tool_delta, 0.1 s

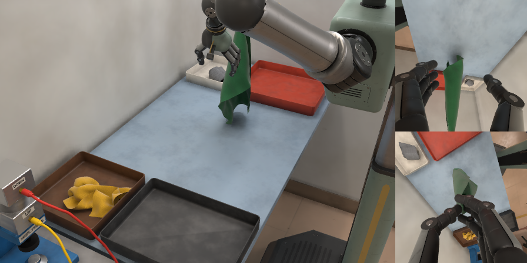R 160 473 1435, 0 100 0, 62 0 -79, 0, tips 0 -7 143, 23 -3 144, 0 10 148, -23 -2 144. L 64 568 1217, 7 93 36, -95 -5 32, 90, tips 0 54 145, 23 -53 147, 0 -53 146, -23 -53 147. Base. Camera 933, 0 56 83, 100 0 0

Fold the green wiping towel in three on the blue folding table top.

R495489498500500508500t500507497i500501500m500490496r500500499 L501506513500494498501t500500500i500501500m500500500r500500500 B500500500
